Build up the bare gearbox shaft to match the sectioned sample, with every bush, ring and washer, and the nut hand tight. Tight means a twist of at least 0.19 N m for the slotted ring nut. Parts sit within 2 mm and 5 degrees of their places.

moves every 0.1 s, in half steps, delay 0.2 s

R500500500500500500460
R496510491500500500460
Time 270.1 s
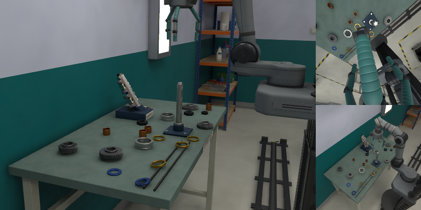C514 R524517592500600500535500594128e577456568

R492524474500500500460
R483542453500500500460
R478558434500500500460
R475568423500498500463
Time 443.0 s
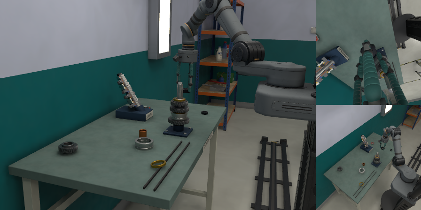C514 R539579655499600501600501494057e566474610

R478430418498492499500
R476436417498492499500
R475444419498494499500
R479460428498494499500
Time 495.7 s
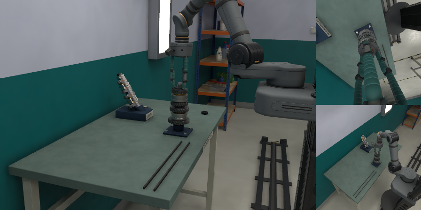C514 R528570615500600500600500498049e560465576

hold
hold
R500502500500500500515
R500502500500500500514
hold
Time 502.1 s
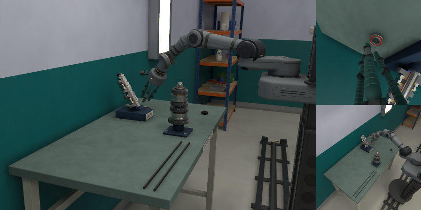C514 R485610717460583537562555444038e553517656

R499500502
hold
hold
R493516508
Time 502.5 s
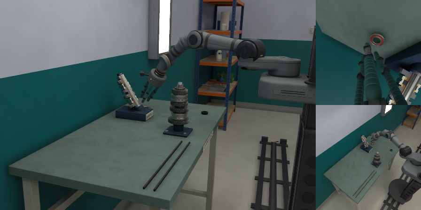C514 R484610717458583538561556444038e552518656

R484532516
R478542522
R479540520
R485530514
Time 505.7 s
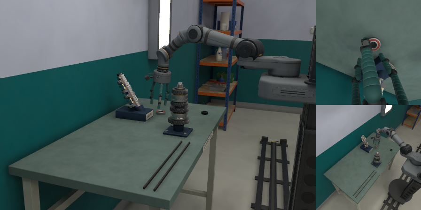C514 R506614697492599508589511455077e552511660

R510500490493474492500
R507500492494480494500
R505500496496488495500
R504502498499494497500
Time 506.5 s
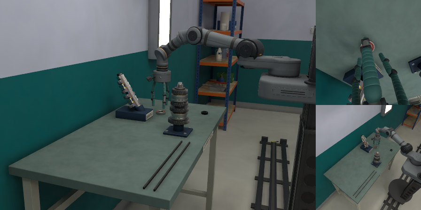C514 R509614695500600501598501479077e552514663

hold
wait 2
R499514502
R498530503
R499538502
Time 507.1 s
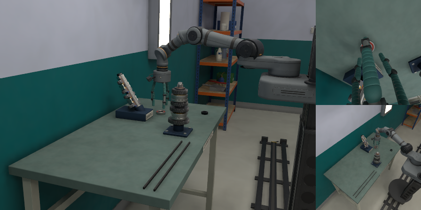C514 R509614695500600501598501478077e552514663

R499536502
R499526502
R499516502
R499508502
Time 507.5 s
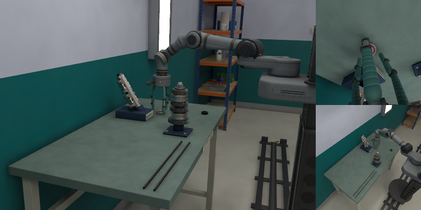C514 R509621695500600501598500478077e551520664

hold
hold
R500500500500500500473
hold
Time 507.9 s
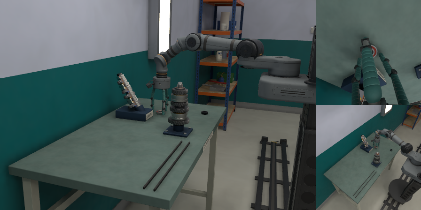C514 R508623695500600501598501478077e551522664

hold
hold
hold
hold
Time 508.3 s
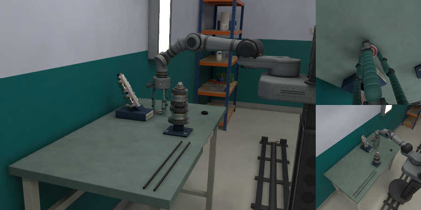C514 R508623695500600501598501478059e551522664

hold
hold
R500500500500500500490
hold
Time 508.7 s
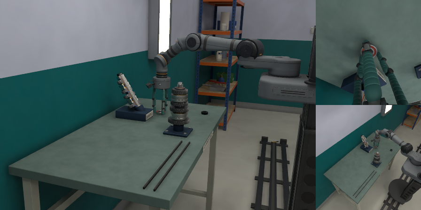C514 R508623695500600501598501478057e551522664

hold
hold
hold
R501480498
R502458492
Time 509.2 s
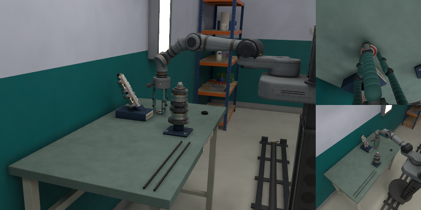C514 R508623695500600501598501478057e551522664

R508436474
R514424452
R516422433
R520424421
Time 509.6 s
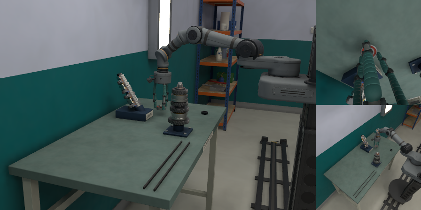C514 R510613692499600501598501478057e551513662

R522426418
R522426418
R519426419
R519428419
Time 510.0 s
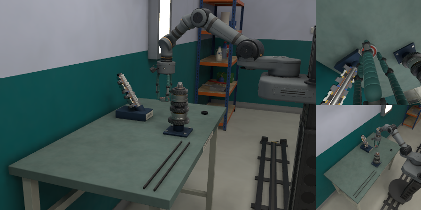C514 R514597675498600501598502478057e555492649

R519428419
R519428419
R520428417
R520430417
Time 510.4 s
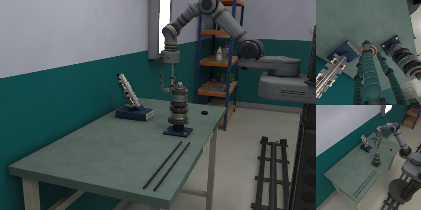C514 R518581658499600501598502478057e561477634

R520430417
R522430418
R522436418
R520446417
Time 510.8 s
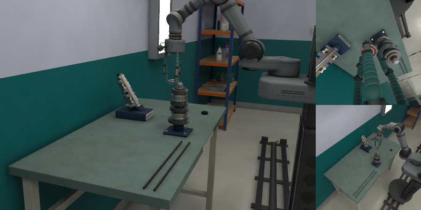C514 R522566640499600501598501478057e571467620

R516462424
R513478434
R511500444
R510518455
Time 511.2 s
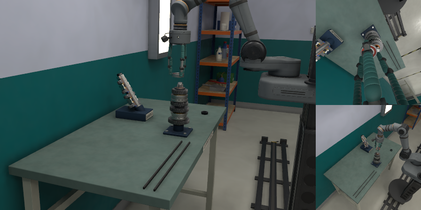C514 R527555623499600501598501478057e580461609

R507522472
R504518489
R501510498
hold
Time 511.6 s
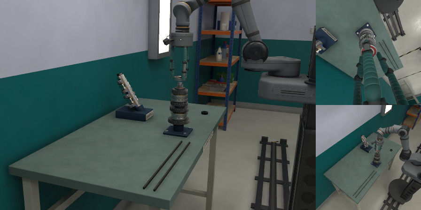C514 R528559615500600501598500478057e581460603

hold
hold
hold
R496506500502500489500
R493512500503500479500
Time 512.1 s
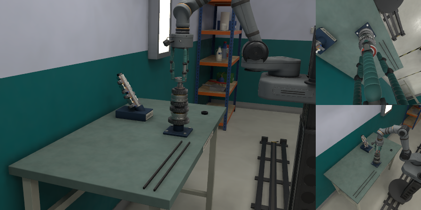C514 R528560615500600501598500478057e581461603

R491516499503500483500
R496516500
R503508499
R504502500
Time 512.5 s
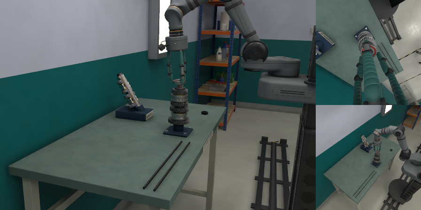C514 R527563615511599502597490478057e573464604

R504500500
hold
R504498500
R506500501
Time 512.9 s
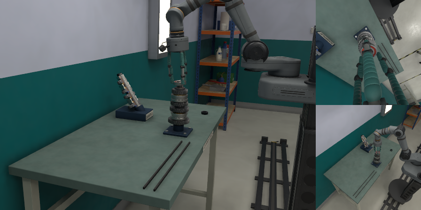C514 R528563615510599502597491478057e573464604

R504504500500500504500
R503506499499500509500
hold
hold
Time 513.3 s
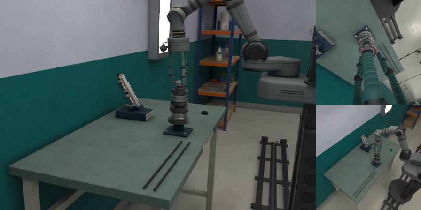C514 R528564615507600502597494478057e574464604

hold
R502502501499500506500
R500506500497500512500
R500510500
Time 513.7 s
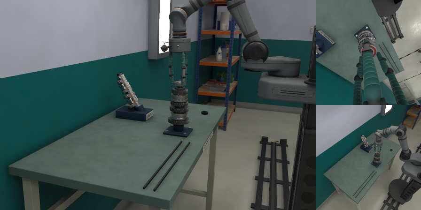C514 R528564615505600502598496478057e576463604

R500514500499500502515
R498510499500500500514
hold
hold
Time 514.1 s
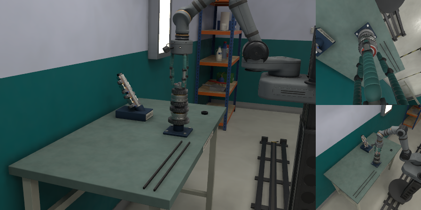C514 R528567615500600500598500478059e578462604

hold
hold
hold
hold
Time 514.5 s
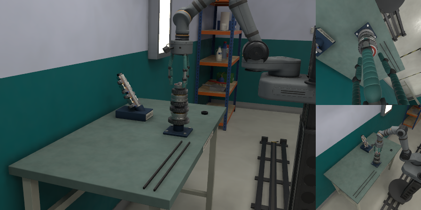C514 R528567615500600501598500478071e578462603

R500486500500500500487
R502470501
R505462507500498500500
R509464517500496500500
